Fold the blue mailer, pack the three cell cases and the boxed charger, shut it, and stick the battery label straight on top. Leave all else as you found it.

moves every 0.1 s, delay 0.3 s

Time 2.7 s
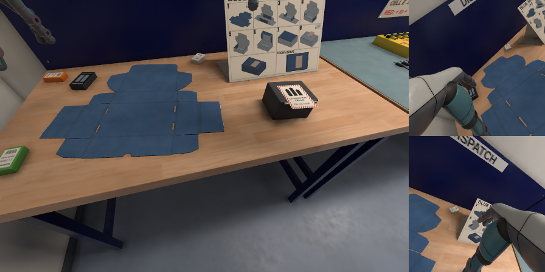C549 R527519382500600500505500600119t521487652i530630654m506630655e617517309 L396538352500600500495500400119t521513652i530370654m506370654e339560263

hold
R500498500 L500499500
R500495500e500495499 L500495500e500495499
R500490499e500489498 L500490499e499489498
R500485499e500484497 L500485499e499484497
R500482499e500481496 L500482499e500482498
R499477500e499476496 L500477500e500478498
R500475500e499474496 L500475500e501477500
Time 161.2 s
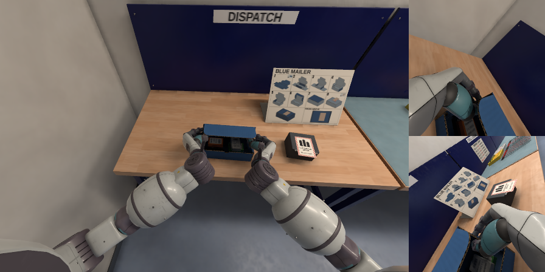C549 R554645373465534587593522529008t521545652i530574655m506574655e619640233 L499644382551535579586478454004t521452652i530429655m506427654e405649263

R518491480499492491500t501494500i500505499m500505499 Lt500494499i500503499m500503500
R527490496498489487500t501497500i500502500m500502499 Lt500495499i500502499m500502500
R531487505498488486500t501497499i500505500m500505500 L500501502i500502499
R528485507497487486500t501505498i500502500m500501500e551452510 Lt499494498i500501500
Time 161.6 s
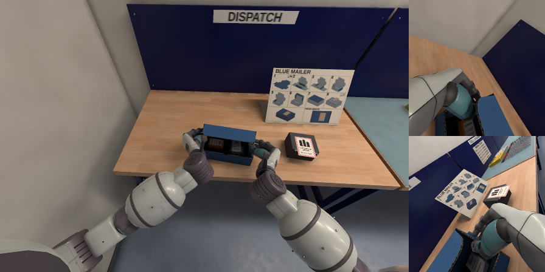C549 R557643363461537584592517535017t521538653i530575654m506576655e623638221 L499644382552535578585478453003t522454652i530432654m506428654e405649264

R521482507497487485500t500504498i500505500m500505500e547452514 Lt500496499i500502500
R511480508497487485500t499499500i500503500m500502500e537458518 Lt500498499
R504479510497487485500t499495501i500505500m500505500e529463521 Lt500501500i500501500
R500476512498487486500m500503500e525466523 Lt500499500
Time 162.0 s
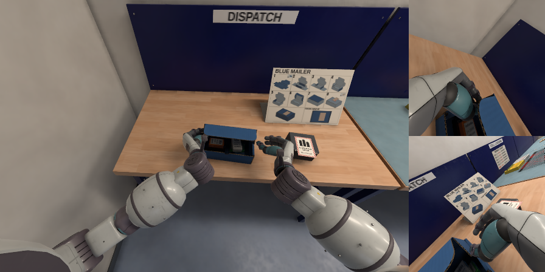C549 R566638365456548576586500550025t522535652i530580654m506581655e642621225 L499644382551535578586478454003t521454653i530432654m506429654e405649264

R498475512498487486500t500497500i500504500m500504500e521467524 Lm500499500
R497476512497487486500t500498500i500502500m500502500
R496473513498487486500t500498500i500502500m500502500 Lt500498499
R495475512497487486500t500498500i500502500m500502500 Lt500499499i500500499
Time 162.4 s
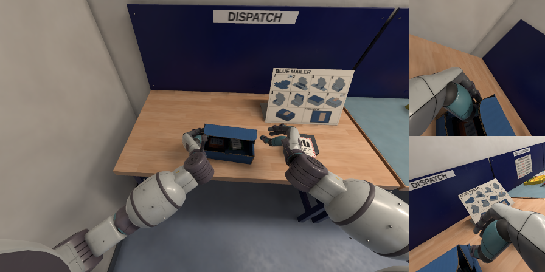C549 R567629368455560566574485565034t521531653i530585654m506585655e652607233 L499645381552535578586478454005t522456653i530433655m506429654e405649263

R494476511497487485500t500498500 Lt499500500
R490477510498487485500t500497500i500502500m500502500 Lt499498500i500501499
R483482509498487486500i500502500m500502500 Lt500497500
R474486507497487486500t500497500i500502500m500502500 Lt500496499m500501500
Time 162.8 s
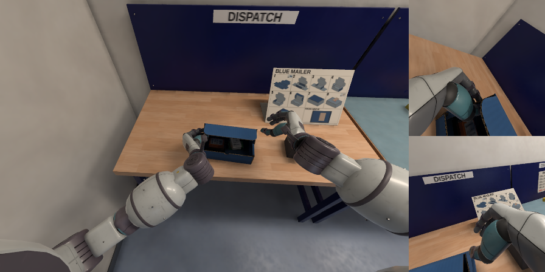C549 R565619373458572555557474578039t521529653i530588654m506588655e657596243 L499644382552535578586478453006t522456653i530432654m506428654e405649263

R464491504497488486500i500502500m500502500e489503535 Li499502500
R456495502498488486500t500498500i500502500m500502500e483508539
R453497501498487486500t500497500i500503500m500503500 Lt500496499i500504499
R452498501497487486500 Lt500497499i500503499
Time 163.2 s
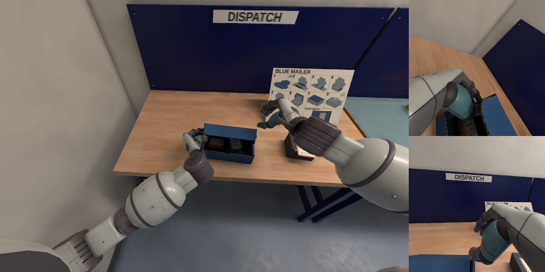C549 R555614375465582545536467587044t521526653i530590654m506590655e655595256 L499644382552535578586478453005t522455653i530432654m506428654e405649263

R452498501497487486500t500496500i500503500m500503500
R453499501497488487500t500498500
R456502500498489487500t500497500i500503500m500503500e473505541
R462508499498490489500
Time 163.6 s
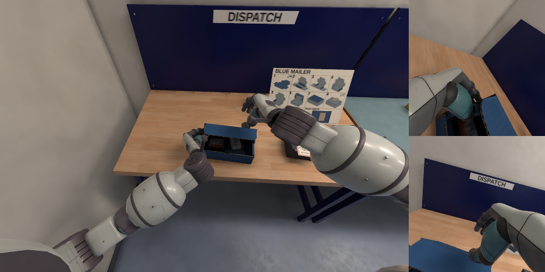C549 R536613376475589537512465593050t521523653i530593655m506593655e645600273 L499645382551535578586478454004t522455653i530433654m506429654e405649264

R471518497498492492500 Lt500496499
R482520497499495495500
R492513498 Lm500501499
Rt501499500 Lt500497500i500501500
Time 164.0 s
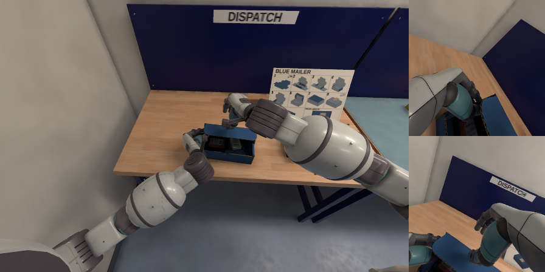C549 R521616375485594532494467594055t521520653i530596655m505596655e635602286 L499644382552535578586478454004t522456653i530433654m506429654e405649263

Lt500498500
Li500502499
Rt502498501 Li500502499m500500501
hold
L499499500i500501500
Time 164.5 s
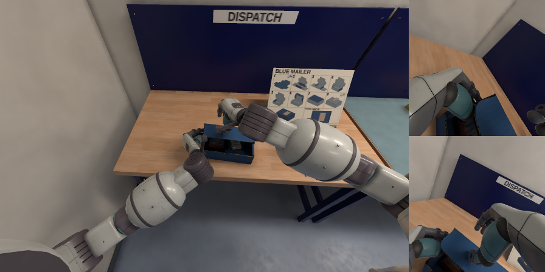C549 R519620375486594531491467594055t520521653i530596655m505596655e633604287 L499644382552535578586478453005t521456653i530433654m506429653e405649263

Lt500499500
Rt501498500
R500501500500500500500 Li500501500m500499500
Lt500499500
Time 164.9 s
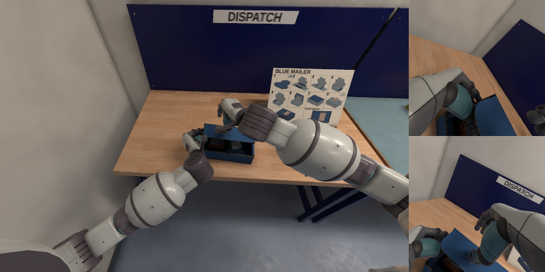C549 R519620374486594531491468594055t522520653i530596655m505596655e633604287 L498644382552535578586478453005t521456653i530433654m506429655e405649263

Li500500499
Lt500499500i500500499m500501500
Lt501500500i500499500m500501500
Rt500497500 Lm500499500
Lt500501500
Lt500501500i500499500m500498500
Lt500503500i500497500m500497500
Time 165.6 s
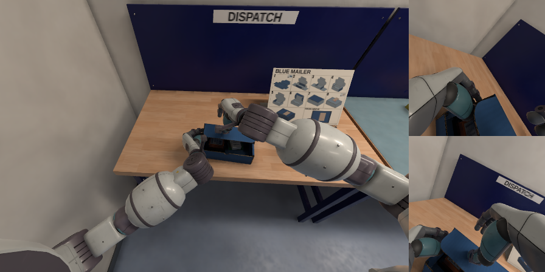C549 R519620374486594531491468594056t522520653i530596655m505596655e633604287 L498644382552535578586478453009t521458654i530431654m506427655e405649263

Lt500506499i500492500m500494500
Lt501508499i500489500m500492500
Lt501505499m500495500
Lt501501500
Rt499499500
hold
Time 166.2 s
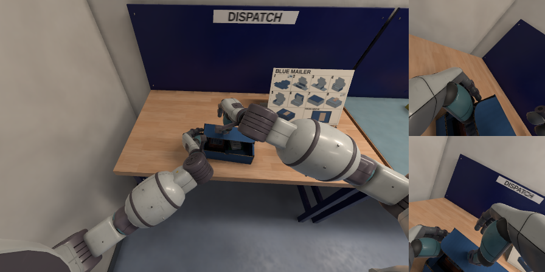C549 R519620374486594531491468594056t522519653i530596655m505596655e633604287 L498644382552535578585478453020t521464653i530425654m506422655e404649263

L500500499
L500500497
L499501493
L497501487
Rt499500500 L490500477e484498484
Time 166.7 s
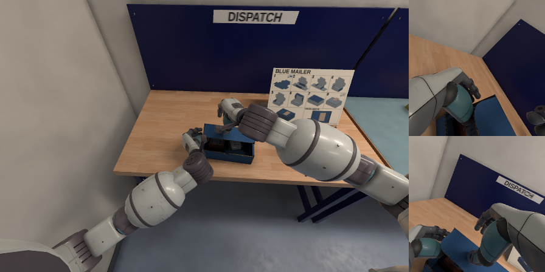C549 R519620374486594531491468594056t522519653i530596655m505596655e633604287 L498644381552535578585478453025t522465653i530420654m506420655e404649263

L482499469500501500500t500501500i500499500m500499500e473494478
L472498483499504501500i500498500m500498500e461486486
L464496507498507502500i500499500m500499500e454476500
L471493532498511504500t500503500i500497500m500497500e458470521
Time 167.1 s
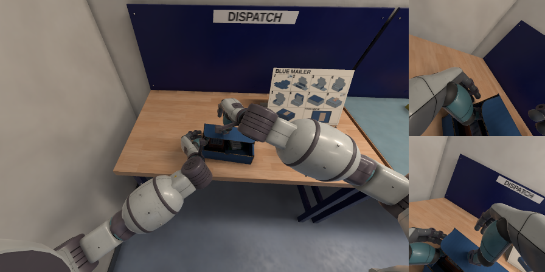C549 R519620374486594531491468594056t522519653i530596655m505596655e633604287 L496644374552535578585478453025t522465653i530420654m506420655e398648257

L487492545497515505500t500501500i500499500m500499500e468468536
L501495552496518506500t500505500i500496500m500496500e478469545
L507495553496519506500t500501500i500499500m500499500e484468549
Rt501501501 L510497549496519507500t500504500i500496500m500496500e489468548
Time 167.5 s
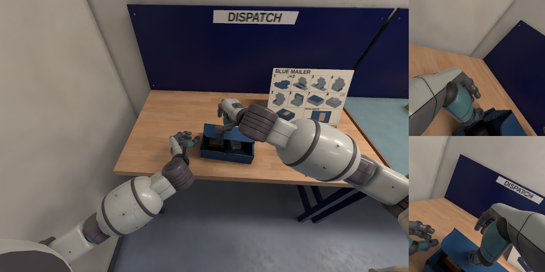C549 R519619375486594531491467594056t521519653i530596655m505596655e633604287 L485643379559539571580480444029t521466653i530417654m506417655e383637263

L512499544496519507500t500501500i500499500m500499500e492468546
L514501539496519506500t500504500i500496500m500496500e496469544
L516504536496519506500t500501500i500499500m500499500e499469542
Rt500500499 L517505535496519507500t500504500i500496500m500496500e503468543
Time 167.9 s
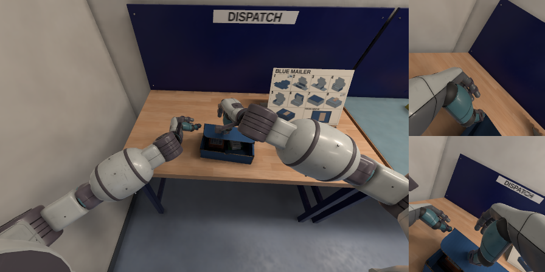C549 R519620374486594531491468594056t521519654i530596655m505596655e633604287 L488642398571548551565483426035t521469653i530414654m506414655e378625282

L518505535496519507500t500501500i500499500m500499500e506465544
L519507531496518506500t500504500i500496500m500496500e510466543
L521508528496518506500t500501500i500499500m500499500
L524511523496519507500t500504500i500496500m500496500
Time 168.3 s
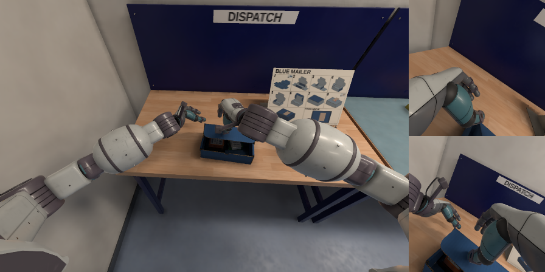C549 R519620374486594531491468594056t521520654i530596655m505596655e633604287 L495644412577557529545484412041t521472653i530411654m506411655e379612299

L527514517496519507500t500501500i500499500m500499500
L530517511496519507500t500505500i500496500m500496500
Rt501501500 L531520507497518507500t500501500i499500500m500500499
L532520505497518507500t500504500i500497500m500497500
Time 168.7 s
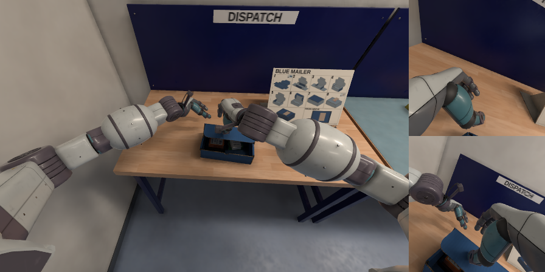C549 R519620374486594531491468594056t521520653i530596655m505596655e633604287 L504648422576564505522481404047t521475653i530408654m506408655e387600316

L532520504497518506500t500506500i500494500m500494500
L523513503498513504500t500509500i500491500m500491500
L510507501e514496509
hold
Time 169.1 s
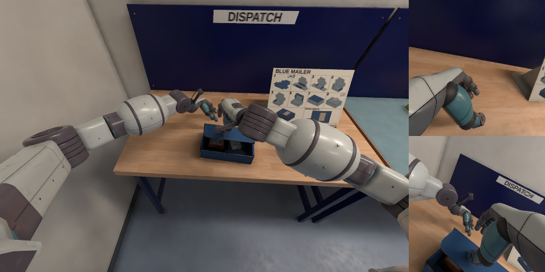C549 R519620374486594531491468594056t521520653i530596655m505596655e633604287 L517656423569571482498477403052t521478653i530406654m506406654e401595327

L499498500
Rt499501501
hold
hold
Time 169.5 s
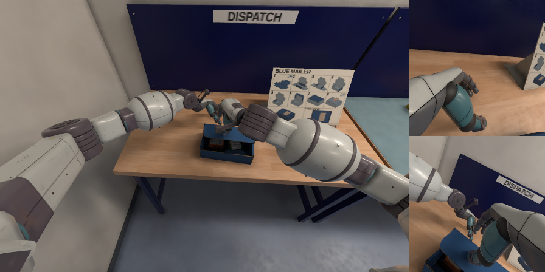C549 R519620375486594531491468594056t522520653i530596655m505596655e633604287 L521659424565572476491476403068t521486653i530398654m506398654e404594329

Rt499499500 L501501500
Lt501500500
hold
hold
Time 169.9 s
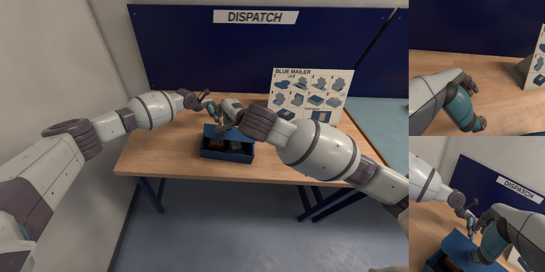C549 R519620374486594531491468594055t522521654i530596655m505596655e633604287 L521659424565572476491476403068t521486653i530398654m506398654e404594329

Rt499499499
R500507498499501500500 L503502497
R500522493498505500500 L510506489
R499534491496507501500t499498500e492517493 L514508483
R499532495497505501500e494513494 L511506486
R500523502498502500500 L505501494
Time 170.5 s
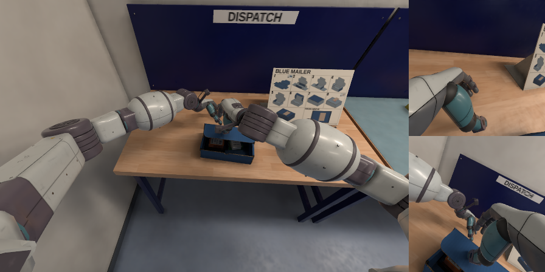C549 R519620374486594531492468594055t522521653i530596655m505596655e633604287 L521659423565572476491476403068t521486653i530398654m506398654e404594329

R501518507498501500500
R502519509497500500500t499502500
R502517512495500501500
R502516511t499506500
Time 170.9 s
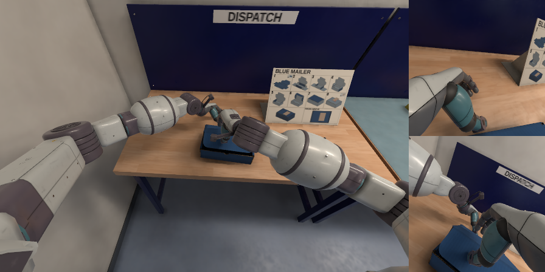C549 R519632372487596527499473596059t521517653i530596655m505596655e630610285 L525661418565572477491477403068t521486653i530398654m506398654e404596328

R501517504504500500500t500508500 Lt499503500
R500518496509500498500t500511500 Lt499504500
R500517493510500498500t500512500 Lt499505500
R500513495507500499500t500512500 Lt499506500
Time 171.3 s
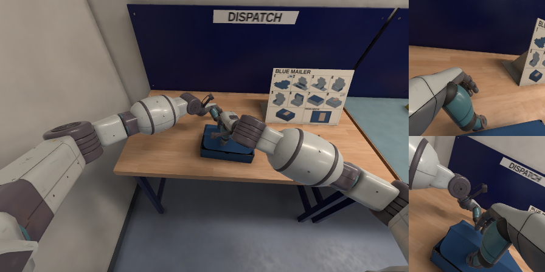C549 R519639375487597522499478598063t521513653i530596654m505596655e629611284 L525661418565572476491476403065t522483653i530398654m506398654e404596328

R500511498503500500500t500512499 Lt499507500
R501508497497500501500t500506499i500504500m500504499e503497499
R504507490492500501500t500501500i500508500m500508500 Lt499508500
R506506487489500502500t500503500i500503500m500503500
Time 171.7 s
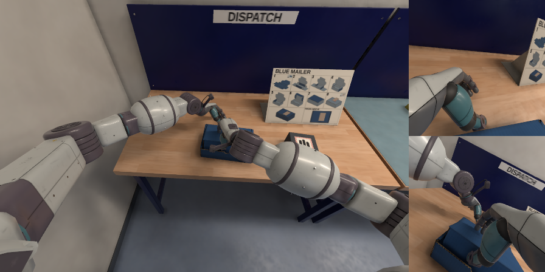C549 R519644373488594531499469595058t521517654i530596654m505596655e630615279 L525661418565572476491476403065t522483653i530398654m506398654e404596328

R504510489488499502500t499497500i500503500m500503500
R501513494490500502500t500491500i500505500m500503500
R500516498t500486500i500509500m500507500 Lt500501499
R499515499t500487500i500509500m500509500 Lt500500499
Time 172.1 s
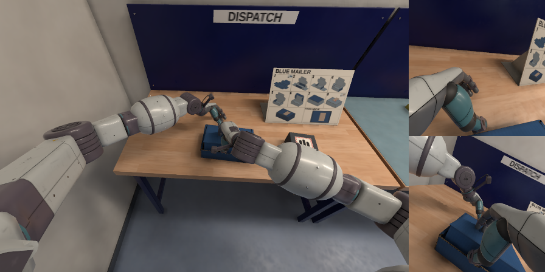C549 R521647368486597520499479598062t522520653i530601655m506605655e632613279 L525662418565572476491476403071t521489653i530398654m506398654e405596328

Rm500509500 L500500500t500499500
Rm500509501
R500505502m500508501
Rm500508501 Lt500501500
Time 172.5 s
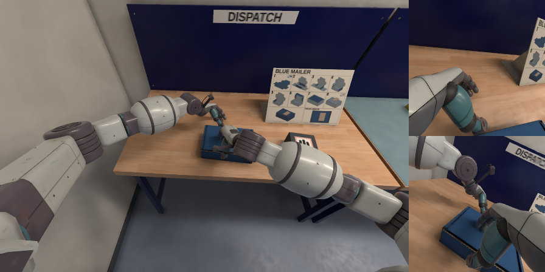C549 R521652367485598515500485599082t521507653i530610655m506608653e631614278 L525662418565572476491476403071t521489653i530398654m506398654e404596328

R499504503501499500500m500508502 Lt499500500
R496505504508497499500m500508502 L501501500t499500500
R494505508512496498500e499505494 L502500499
R496504513509497499500m500502501e498503499 L501499497t500499500
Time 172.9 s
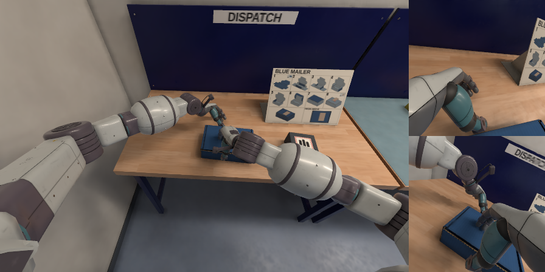C549 R521652367486598516500484599086t521505653i530612655m506611653e631614278 L525662418565572476491476403070t521488653i530398654m506398654e404596328

R500501516504499500500m500498500e498500504
Rm500495500e499499503 L499501498t501500500
R500497501m500494499 L500499502
R499491491t499505501 L500493510
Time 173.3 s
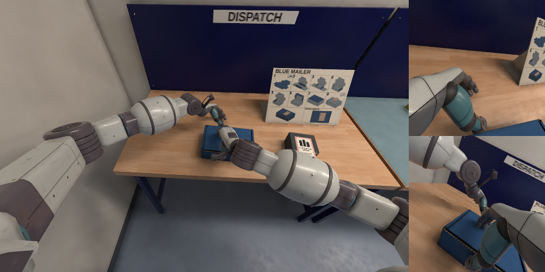C549 R519653371487595528495472596092t521503653i530612655m506618655e630616277 L526661417565572476491476403068t521486653i530398654m506398654e404596327

R498482482503500500500t500502501i500497500m500499500 L497483514t500502500
R497470477507500499500i500495500m500497500 L488468509500498501500
R505469477509501498500i500495500m500495500 L482463497500499501500t500497500i500503500m500503500e477480499
R528482483508503498500t500498500i500495500e525486478 L482470485500506500500t500495500i500505500m500505500
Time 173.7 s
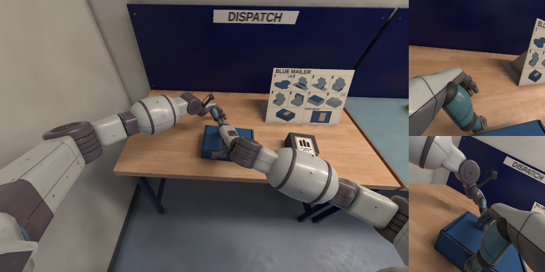C549 R519651370487595528496471596088t521504653i530612655m506612654e631615276 L526659419565572476491476403068t521486653i530398654m506398654e405595328

R548499489506504498500t500498499i500495500m500494500e536478467 L487483477499514499500t500493500i500508500m500507500
R559507492504505498500i500495500m500495500e539474461 L490493474498518499500t500496500i500505500
R560505492504505498500t500498500i500495500m500495500e536472461 L491490475498518499500t500495500i500506500m500506500
R559504492505505498500i500495500m500495500e534468461 L489488475499518499500t500493500i500507500m500507500
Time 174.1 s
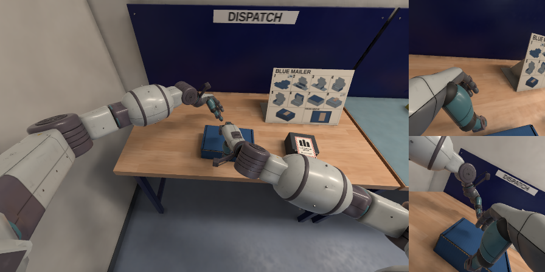C549 R526641363490591539497460592084t522502654i530605655m506608654e641611267 L520646418564572474487477404062t521483653i530401654m506401654e397589328

R557506490505505498500t500499500i500495500m500495500e530467463 L488491473498518498500t500490500i500507500m500510500
R557504491505506498500i500495500m500495500e527466465 L488490474498518498500t500489500i500508500m500511500
R557505492505506498500t500499500i500495500m500495500e524465467 L489492474499518499500t500489500i500509500m500511500
R557506492505506497500t500499500i500495500m500495500e522464470 L490497473499518499500t500489500i500510500m500511500
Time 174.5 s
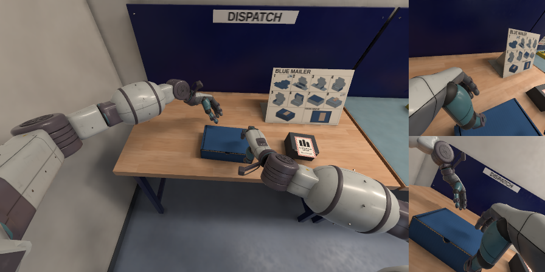C549 R550643359495589545503455589080t521500653i530599655m506601655e654598251 L514643406556572458464475410047t521476653i529410655m506409654e390588325

R557505492505505497500i500495500m500495500 L491498476498515499500t500490500i500510500m500505500
R557505492504505498500i500495500m500495500 L494500486498509499500t500497500i500505500m500504500
R557504492504506498500i500495500m500495500 Li500501500m500501500
R557504492505506498500i500496500m500495500 L500501500t500496498i500503499m500503499
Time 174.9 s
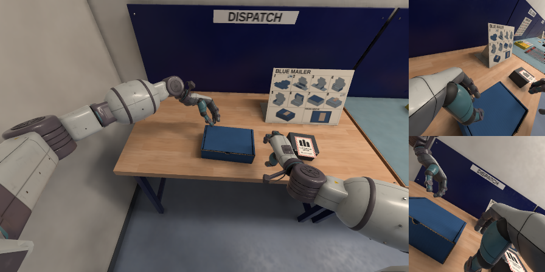C549 R574645356502585552508448585075t521499653i530593655m506595655e664583238 L510640394545570445443476422021t522463654i529420655m506423654e388589323

R558505492505506498500i500495500m500495500 Lt500499500i500501500m500501500
R558505492505505498500i500496500m500495500 Lt500497500i500502500
R548504493504505498500t500502500i500499500m499500500 Lt501492498i500505498m500502499
R527502496t500513501i500494499m500497499 Lt500501500i501500500m501500500
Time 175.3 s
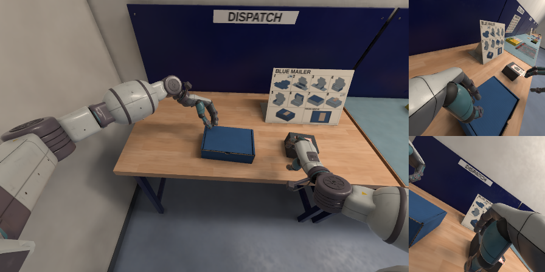C549 R598646353508581557513442580069t521499653i530587655m506589654e669568229 L509639392543569442439475425014t522459653i529425654m506425654e388589323

Rt500502500i500499500m500498500 Lt499502500m500500501
R500500500t500503500 Lt499504501i500497501m500499501
Rt500502499
Rt500508499
